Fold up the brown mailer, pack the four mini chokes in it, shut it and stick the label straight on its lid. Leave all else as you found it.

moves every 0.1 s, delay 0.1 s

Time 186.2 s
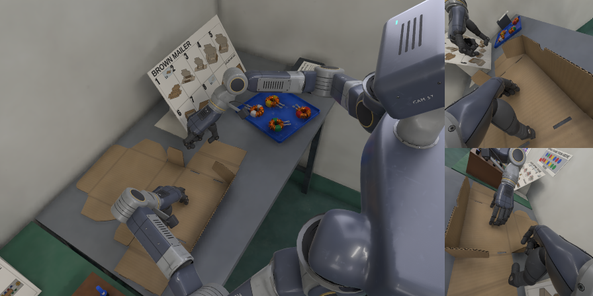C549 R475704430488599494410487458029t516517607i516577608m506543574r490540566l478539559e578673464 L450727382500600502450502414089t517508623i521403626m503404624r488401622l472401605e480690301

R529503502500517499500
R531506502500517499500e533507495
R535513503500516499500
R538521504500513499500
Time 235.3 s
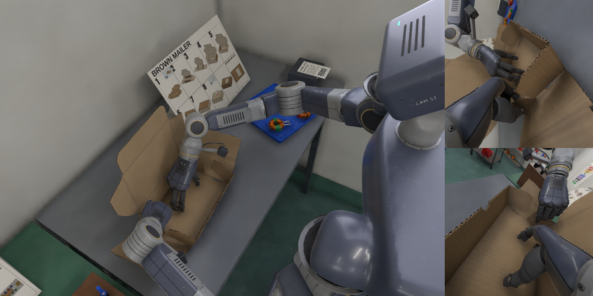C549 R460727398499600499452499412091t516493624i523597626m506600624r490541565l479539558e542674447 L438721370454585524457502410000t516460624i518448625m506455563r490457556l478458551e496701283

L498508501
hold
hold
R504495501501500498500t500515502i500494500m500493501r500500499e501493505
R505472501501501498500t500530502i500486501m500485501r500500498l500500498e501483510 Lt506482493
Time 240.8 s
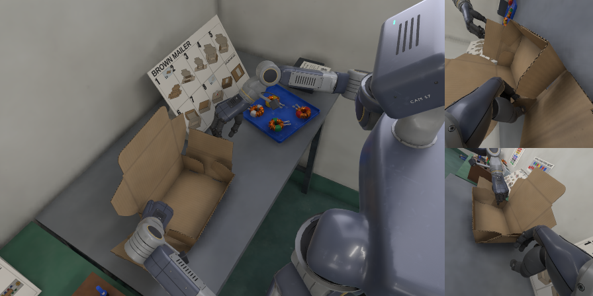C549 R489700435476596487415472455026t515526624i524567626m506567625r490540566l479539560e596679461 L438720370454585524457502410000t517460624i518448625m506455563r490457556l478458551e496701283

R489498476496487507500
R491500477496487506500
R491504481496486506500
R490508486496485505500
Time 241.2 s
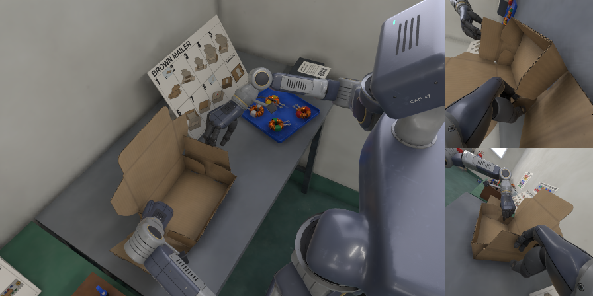C549 R484700424470592475429461441026t515526624i524567626m506567625r490540566l479539560e589684458 L438720370454585524457502410000t517460624i518448625m506455563r490457556l478458551e496701283

R491511488496485504500e479504498
R492512489497486503500
R492513491498488502500
R493513491498489502500i500501500m501501500
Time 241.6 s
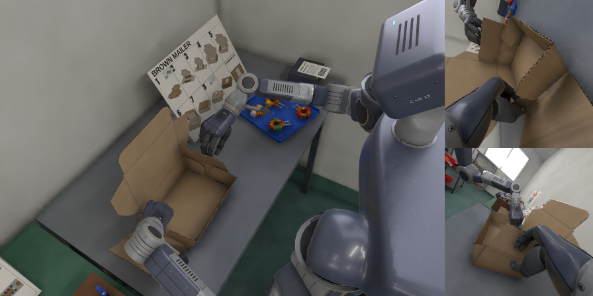C549 R480704419472589463446454430025t515526624i524567625m506566625r490540566l479539560e580686457 L438720370454585524457502410000t517460624i518448625m506455563r490457556l478458551e496701283

R495514493499491501500m501502500
R496515495501494499500
R497515496505497497500m500502501 Lt505482493i502519491
R498513496507499495500
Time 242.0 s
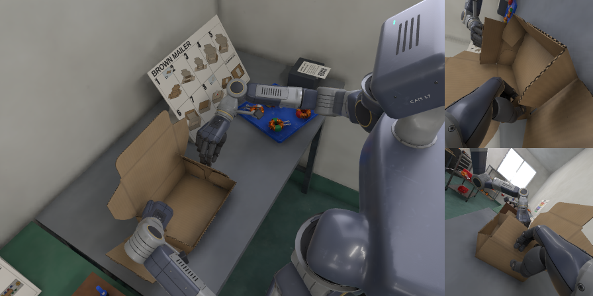C549 R478709417476588459455453424025t515526624i523566625m507567624r490540566l479539560e575686456 L437720370454585524457502410000t518460624i518448625m506455563r490457556l478458551e496701283

R499509496506500496500i501503501
Ri501502500
Ri501500500 Lt501482493i503518492
Ri500499500m500504502
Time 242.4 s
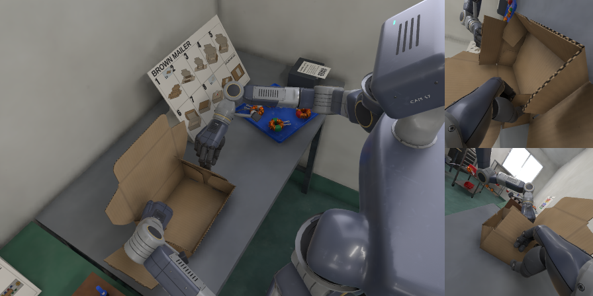C549 R478712417478591464455458421026t515526624i524568625m507566625r490540566l479539560e574685456 L437721370454585524457502410000t520460624i517448625m506455563r490457556l478458551e496701283

Rm499504502
Lt499482493i502519491
L502503500t499477490i502523488
Rm500504501 L501504495500502499500t501465481i506533478
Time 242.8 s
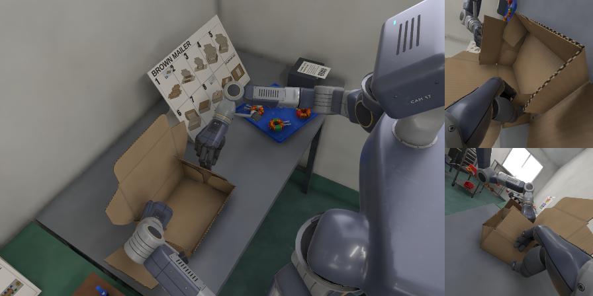C549 R478712417478591464455458421025t515526624i524567626m506566625r490540566l479539560e574685456 L437721370453585524457502410000t520460624i517448625m506455563r490457556l478458551e496701283

L500505489t502462479i508536476
Rm500505501 L498507486500502499500
L497508486499503499500i509536475
L496510487
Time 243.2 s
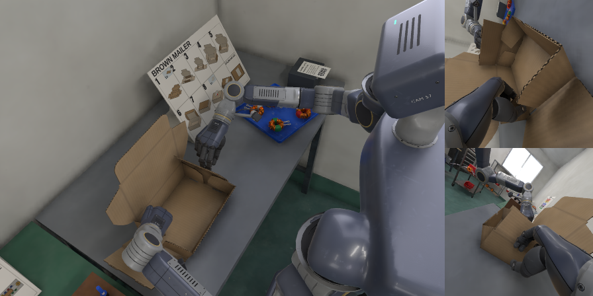C549 R478712417478591464455458421026t515526624i524567626m506568626r490540566l479539560e574685456 L437721365454585526454502411000t518459624i517448625m506455562r490457556l478458551e498701281

R499501497 L496510489499502499500
R500494494502502498500 L497510492
R501487491504504496500e502489508 L498510496
R502482488506504496500m500504501e501484511
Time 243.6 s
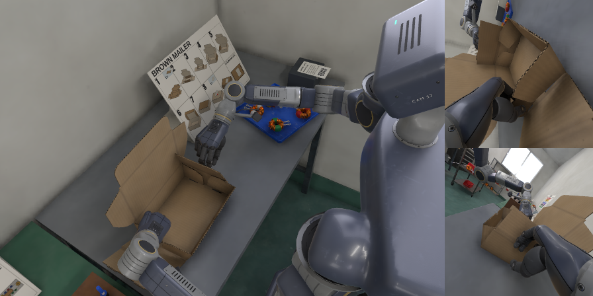C549 R479709415480592467451461422026t515526624i524567626m506567625r490540566l479539560e574683458 L436722362455585527453502412000t517459624i517449625m506455562r490457556l478458551e499701280

R501480486506504496500
R499481485508503494500 Lt504462477i508535476
R497483482510501493500
R493490479510500493500
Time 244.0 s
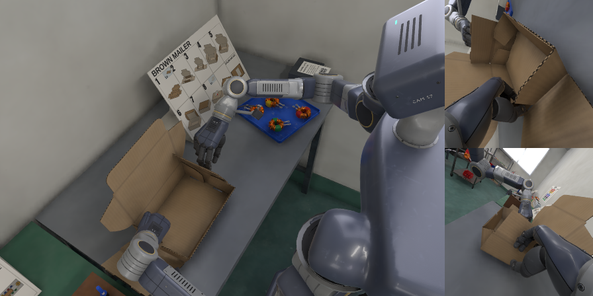C549 R479702410486597479446475420025t515526624i524567626m506565625r490540566l479539560e570674462 L436721362455585527453502412000t517460624i517449624m506455563r490457556l478458551e499701280

R492498479509500493500
R494502485506500495500m501509502
Rm501509502
Rm501508502
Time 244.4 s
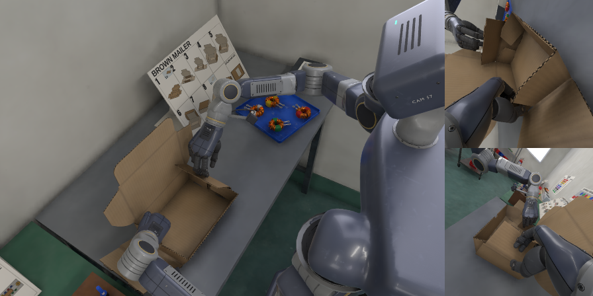C549 R478701404492599488445486418026t515526624i524567626m506567625r490540566l479539560e563669462 L436722362455585526453502412000t516460624i517449624m506455562r490457556l478458551e499701280

hold
hold
hold
R498503494503504498500m500504500e495492502
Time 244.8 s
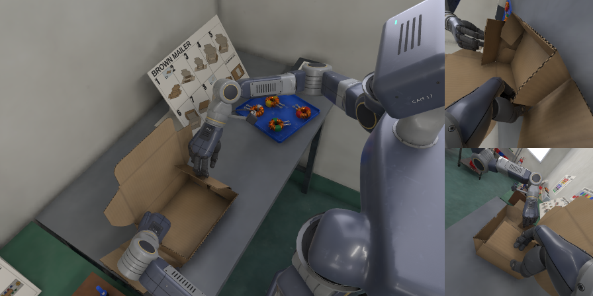C549 R478701405492599488445486418027t515526624i524567626m507569626r490540566l479539560e563669462 L436722362455585526453502412000t516460624i517449624m506455562r490457556l478458551e498701280

R497507490506506496500m500503500e490487502
R497509490507505495500
R496511491507504494500i500501500m500503501
R497513493505502495500
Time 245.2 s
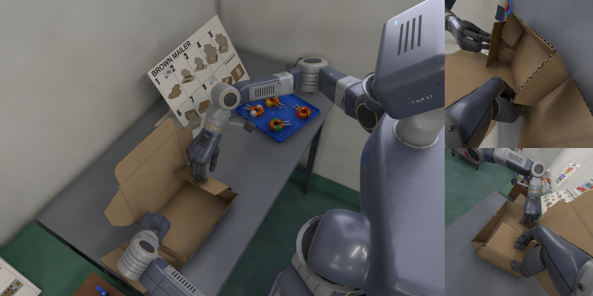C549 R476704401498600498439497421026t515526624i523565625m506569625r490540566l479539560e557663462 L436722362455585526453502412000t516460624i517449624m506455562r490457556l478458551e498701280

R500514497
R504512502497500502500i500504501m500503502
R507510507492500507500i501505501
R508509508488501510500
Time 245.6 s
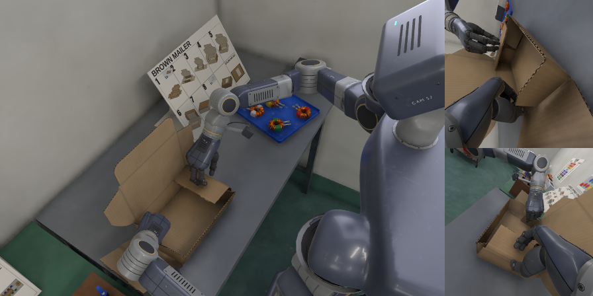C549 R477707401494600493439490422028t515526624i523567625m506571626r490540566l479539560e562669462 L436722362455585526453502412000t516460624i517449624m506455562r490457556l478458551e498701280

R507509507487501511500m501499501e534532494
R506509506487500511500m501496500
R505509505488500510500i500499500m501493499
R503511503491500507500i499498500m500491499
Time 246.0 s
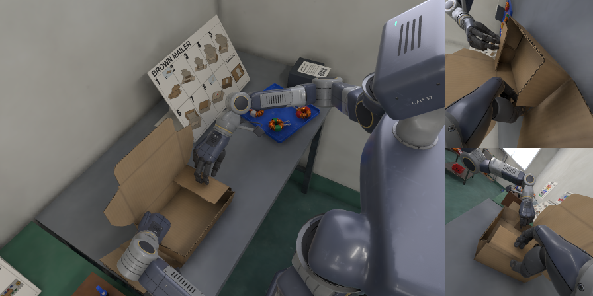C549 R478709403477593472442464427031t515526624i524570626m507575627r490540566l479539560e576683458 L436722362455585526453502412000t516460624i517449624m506455562r490457556l478458551e498701280

R501512501496500503500i499497500m500490498
R501511500i499497500m499489498
Ri499496500m500488497
Rm500487497
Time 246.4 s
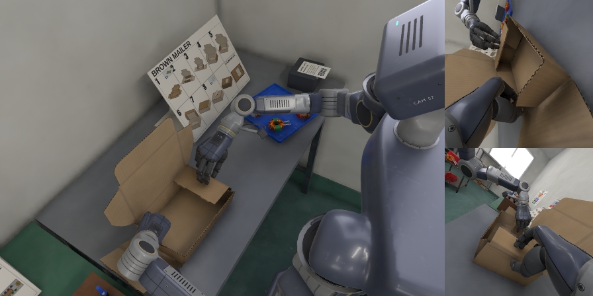C549 R478710403473590467444457429029t515526624i523569626m507573627r490540566l479539560e578687455 L436722362455585526453502412000t516460624i517449624m506455562r490457556l478458551e498701280

Rm500486496
Ri500496499m499486496
Rm499485496 L499506501
Ri500496499m499485495 L498504502
R501511502m499485495 L497501503
Rm499485495 L496498503
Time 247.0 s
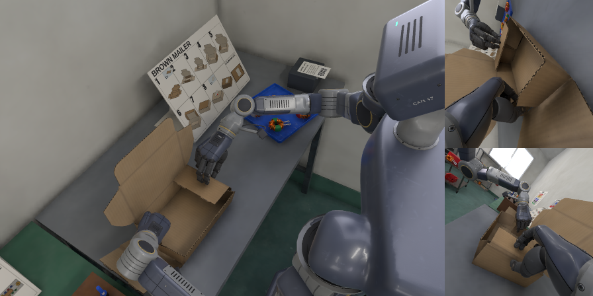C549 R478710402473590467444457429028t515526624i523567625m507571626r490540566l479539560e578687455 L436721362455586526453502412000t517460624i517449624m506455563r490457556l478458551e497701280

Rm499485496 L496496504
Rm499485496 L496496504
L497498502
Rm499484496
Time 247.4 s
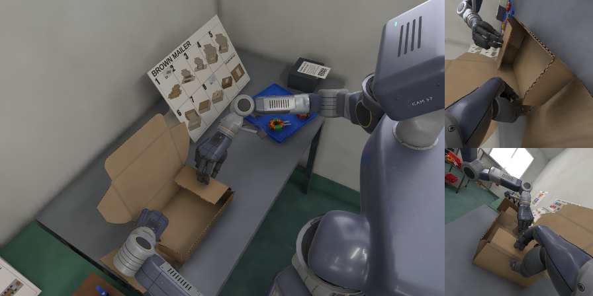C549 R478710402473590466444457429027t515526624i523567625m507569625r490540566l479539560e578687455 L435719363456586526452502412000t517460624i517449624m506455563r490457556l478458551e495699280

Rm499484495
hold
Ri501498500m499484495
Rm499483495
Lt502470485i506528484
Lt501489496i502510496
L500500501t500501500i500499500
Rt500501500m499483495 Lt500502500i500498500
